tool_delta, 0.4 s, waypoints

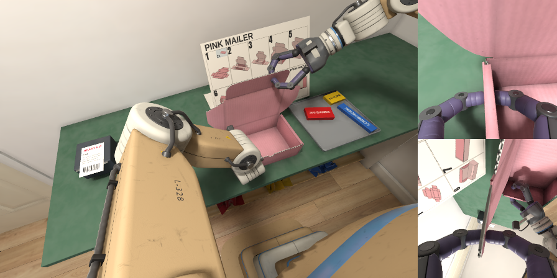R 151 373 449, -78 62 -6, 29 28 -92, 0, tips 0 -11 130, 0 4 130. L 17 583 377, -19 65 73, 96 -2 26, 5, tips 0 13 130, 0 -9 130. Base. Camera 610, -6 83 56, 100 7 0

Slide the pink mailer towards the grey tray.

R505519503545500448500t500516489i500476481 L500500501500500500495t500496498i500508496 B500500500
